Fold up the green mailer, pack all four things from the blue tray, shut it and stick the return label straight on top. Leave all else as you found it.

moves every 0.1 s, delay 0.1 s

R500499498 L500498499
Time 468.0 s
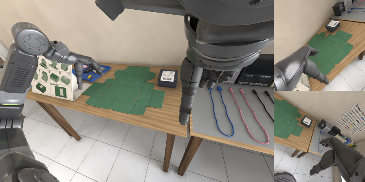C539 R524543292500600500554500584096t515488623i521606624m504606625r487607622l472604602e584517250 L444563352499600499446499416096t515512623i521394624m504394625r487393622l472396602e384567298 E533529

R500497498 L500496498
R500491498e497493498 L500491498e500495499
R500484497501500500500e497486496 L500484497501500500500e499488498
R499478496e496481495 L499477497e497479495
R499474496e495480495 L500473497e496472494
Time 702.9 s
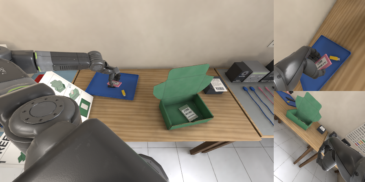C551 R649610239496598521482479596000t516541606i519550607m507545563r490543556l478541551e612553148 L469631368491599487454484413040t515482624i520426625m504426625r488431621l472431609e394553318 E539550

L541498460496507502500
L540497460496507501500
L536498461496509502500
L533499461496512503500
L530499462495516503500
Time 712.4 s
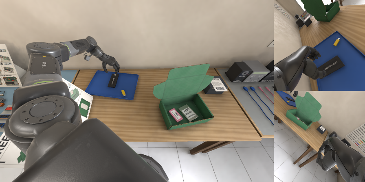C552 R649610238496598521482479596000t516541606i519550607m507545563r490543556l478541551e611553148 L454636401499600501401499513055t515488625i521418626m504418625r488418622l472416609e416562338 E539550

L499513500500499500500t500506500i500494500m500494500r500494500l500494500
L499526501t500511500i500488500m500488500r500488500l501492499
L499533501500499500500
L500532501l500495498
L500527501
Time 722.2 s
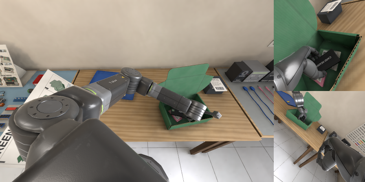C551 R648610239496598521482479596000t516541606i519550607m507545563r490543556l478541551e611553148 L570653330499600499473498404053t515488624i521421625m504420625r488422621l472425609e491590335 E539550

Lt500501500i500499500m500499500r501498500l500498500
Lt500501500i500498500m500498500r500497500l500497500
Lt500502500i500498500m500497500r500497500l500497500
Lt500505500i500494500m500494500r500493500l500492500
Li500494500m500494500r500493500l500488499
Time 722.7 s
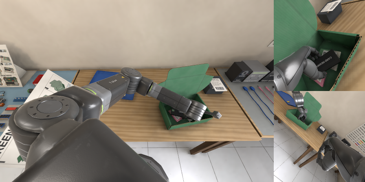C551 R648610239496598521482479596000t516541606i519550607m507545563r490543556l478541551e611553148 L570653330499600499473498404061t515492625i521416625m504416625r488417621l472419610e491590335 E539550

hold
Lt500501500r499497500
L499496501
L499486500t500499500
L498473500e502486506
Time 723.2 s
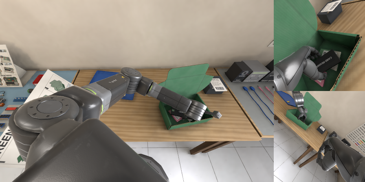C551 R648610239496598521482479596000t516541606i519550607m507545563r490543556l478541551e611553148 L570651330499600499473498404068t515495624i521412625m504412625r487411621l472410609e490590336 E539550

L498459499e502479509
L495451499500501500500e500477511
L487450495498504501500e492478513
L477456491495508502500e482480515
L466467489493513503500
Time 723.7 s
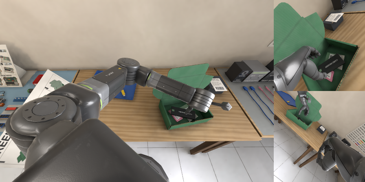C551 R648610239496598521482479596000t516541606i519550607m507545563r490543556l478541551e610553148 L566630328498600496468496405067t515495624i521412625m504412625r487411621l472410609e487579342 E539550

L458479488493516504500
L453491487493518505500
L452497487493519505500
L451500487493519505500
L452500487494519505500e454490505
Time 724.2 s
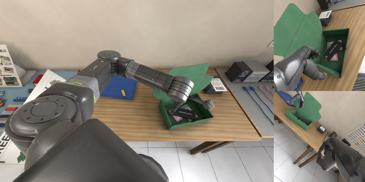C551 R649610239496598521482479596000t516541606i519550607m507545563r490543556l478541551e611553148 L544625321488598487442483420067t515495624i521412625m504412625r487411621l472410609e465575348 E539550

L452500488494519505500
L452500490494519505500
L452501496494517505500
L453503504495514504500
L452506515496509503500
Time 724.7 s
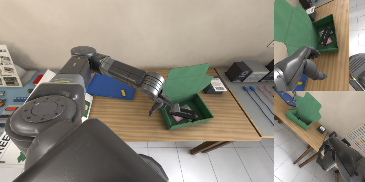C551 R649610239496598521482479596000t516541606i519550607m507545563r490543556l478541551e611553148 L520625317476596484423471443067t515495624i521412625m504412625r487411621l472410609e440570347 E539550

L452508525497504503500
L452508532
L455507536500499500500
L459506540502496498500
L464504544504493495500
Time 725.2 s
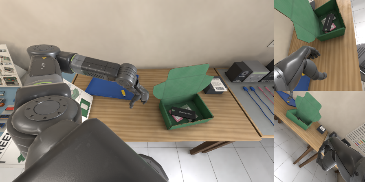C551 R649610239496598521482479596000t516541606i519550607m507545563r490543556l478541551e611553148 L498629333475595483422469445067t515495624i521412625m504412625r487411621l472410609e412562335 E539550

L467503547505492494500
L469504548505494493500
L474506545505501493500
L478508540505509492500
L481510536505515492500
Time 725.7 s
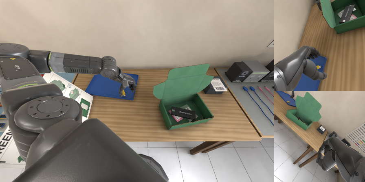C551 R649610239496598521482479596000t516541606i519550607m507545563r490543556l478541551e612553148 L483632357488599491419485443067t515495624i521412625m504412625r487411621l472410609e399555323 E539550

L481510536505517491500
L483510535505517491500
L485509533506516492500
L491507522505511495500
L497503510
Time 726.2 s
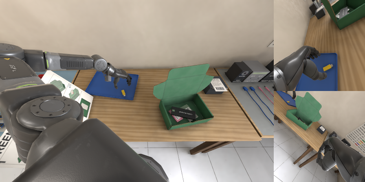C551 R649610239496598521482479596000t516541606i519550607m507545563r490543556l478541551e612553148 L477636371499600500407499463067t515495624i521412625m504412625r487411621l472410609e398554322 E539550

L500500501
hold
hold
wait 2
L501500501
L502500501
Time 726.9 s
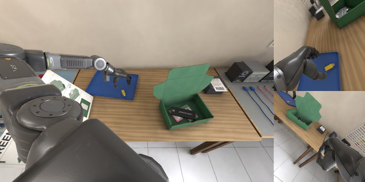C551 R649610239496598521482479596000t516541606i519550607m507545563r490543556l478541551e612553148 L477637371499600500407499464067t515495624i521412625m504412625r487411621l472410609e398554322 E539550

hold
L501500500
hold
hold
Li500499500l501502501
Lt500504500i499495500m500510498r500505500
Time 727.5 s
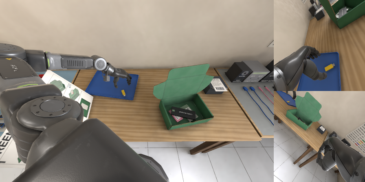C551 R649610239496598521482479596000t516541606i519550607m507545563r490543556l478541551e612553148 L477637371499600500407499464068t515495624i521412625m504412625r487411621l473410609e398554322 E539550

Lt500510500i497489500m501531484r501526492l502516502
Lt500515499i495488500m502539464r502546469l505541490
Lt501513498i496488498m502530455r502540453l506547467
Lr502520459l503530451
Ll501508463
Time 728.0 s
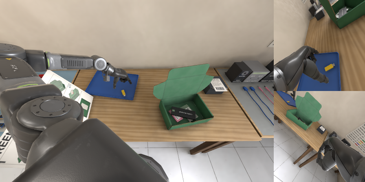C551 R649610239496598521482479596000t516541606i519550607m507545563r490543556l478541551e612553148 L477637371499600500407499464070t515511623i516395624m506455579r490460576l479462577e398554322 E539550

Lm500501495
Lr500499495l501499496
Ll500500498
L500507500500502500500t500489502i500511502l500500499
L499521500500504500500t500485501i500516501
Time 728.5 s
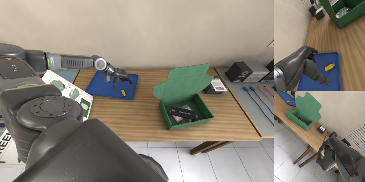C551 R649610239496598521482479596000t516541606i519550607m507545563r490543556l478541551e612553148 L477637371499600501406499465068t515510623i516397624m506456574r490459566l478461560e398554322 E539550

L498534499499506500500t500484496i500516496
L498538500499506500500t499487490i499512489
L500535500500505500500t500487484i500511484
L501530499t501490487i501510488
L501524499t501490492i501510493
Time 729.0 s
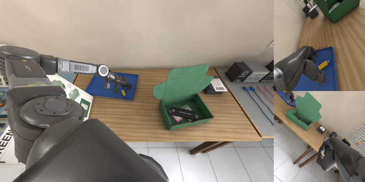C552 R649610239496598521482479596000t516541606i519550607m507545563r490543556l478541551e612553148 L477654370499600500404499473030t516485609i516422610m506456574r490459566l478461560e403560327 E539550

L500519500t500496498i500502501m500500499l500500499
L500514500t500498499i500502499m500500501l501500500
Lt500499499i501503498m500501500
Lt501492498i502510496m500500498r500500498l500500498
L500500501t500497500i500501500m500500499r500501500l500500501
